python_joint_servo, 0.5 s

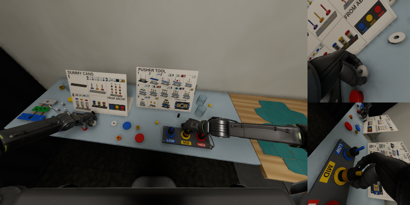R joints 80 70 -121 128 30 -28 21, 393 -202 85, 22 -12 -97, 46 89 0, 34, tips 12 14 105, 20 61 105, 5 60 106, -8 36 47, -18 35 43. L joints 55 75 -94 92 51 -18 36, 478 416 24, 0 0 -100, -99 14 0, 31, tips 13 -16 104, 20 -59 105, 5 -60 105, -8 -34 50, -18 -33 46. Torso joints 837. Base. Head 0 50. Camera 130 1 652, 64 0 -77, 0 -100 0
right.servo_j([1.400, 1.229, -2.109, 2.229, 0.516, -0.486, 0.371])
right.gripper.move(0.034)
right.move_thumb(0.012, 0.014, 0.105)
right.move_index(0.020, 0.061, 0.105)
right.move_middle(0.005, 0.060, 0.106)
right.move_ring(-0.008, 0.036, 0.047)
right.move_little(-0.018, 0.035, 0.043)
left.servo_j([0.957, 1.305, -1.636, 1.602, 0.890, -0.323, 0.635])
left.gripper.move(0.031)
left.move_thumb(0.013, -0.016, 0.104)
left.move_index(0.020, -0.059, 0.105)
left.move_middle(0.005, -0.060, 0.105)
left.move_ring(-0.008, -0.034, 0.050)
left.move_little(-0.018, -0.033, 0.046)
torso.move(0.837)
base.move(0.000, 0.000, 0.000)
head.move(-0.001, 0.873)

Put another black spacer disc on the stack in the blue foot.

right.servo_j([1.546, 1.290, -2.139, 2.295, 0.724, -0.522, 0.222])
right.gripper.move(0.053)
right.move_thumb(0.012, 0.006, 0.105)
right.move_index(0.020, 0.072, 0.105)
right.move_middle(0.005, 0.071, 0.106)
right.move_ring(-0.008, 0.034, 0.051)
right.move_little(-0.018, 0.033, 0.047)
left.servo_j([0.958, 1.301, -1.537, 1.949, 0.674, -0.595, 0.822])
left.gripper.move(0.016)
left.move_thumb(0.014, -0.031, 0.101)
left.move_index(0.019, -0.053, 0.104)
left.move_middle(0.005, -0.053, 0.103)
left.move_ring(-0.009, -0.034, 0.048)
left.move_little(-0.018, -0.034, 0.043)
